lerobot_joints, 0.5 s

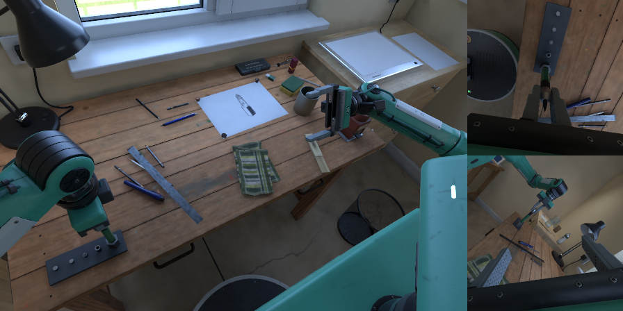R joints 21 80 -22 116 -11 60 -146, 449 -267 236, 1 100 0, 50 0 87, 110. L joints 82 63 -66 129 98 -105 -21, 434 278 159, 1 0 -100, 100 5 1, 15. Torso joints 477. Base. Camera 158 205 699, 46 -39 -80, -48 -87 14
{"right_j1.pos": 21.0, "right_j2.pos": 79.7, "right_j3.pos": -22.4, "right_j4.pos": 116.5, "right_j5.pos": -11.0, "right_j6.pos": 59.7, "right_j7.pos": -146.3, "right_grip.pos": 100, "left_j1.pos": 82.1, "left_j2.pos": 62.8, "left_j3.pos": -66.1, "left_j4.pos": 128.7, "left_j5.pos": 97.5, "left_j6.pos": -105.0, "left_j7.pos": -20.7, "left_grip.pos": 14, "t1.pos": 476.9, "forward.pos": 0.0, "left.pos": 0.0, "turn_left.pos": 0.0}

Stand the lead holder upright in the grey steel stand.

{"right_j1.pos": 21.0, "right_j2.pos": 79.7, "right_j3.pos": -22.4, "right_j4.pos": 116.5, "right_j5.pos": -11.0, "right_j6.pos": 59.7, "right_j7.pos": -146.3, "right_grip.pos": 100, "left_j1.pos": 81.6, "left_j2.pos": 62.8, "left_j3.pos": -66.3, "left_j4.pos": 128.7, "left_j5.pos": 97.0, "left_j6.pos": -104.6, "left_j7.pos": -20.9, "left_grip.pos": 0, "t1.pos": 476.9, "forward.pos": -0.1, "left.pos": 0.0, "turn_left.pos": 0.0}
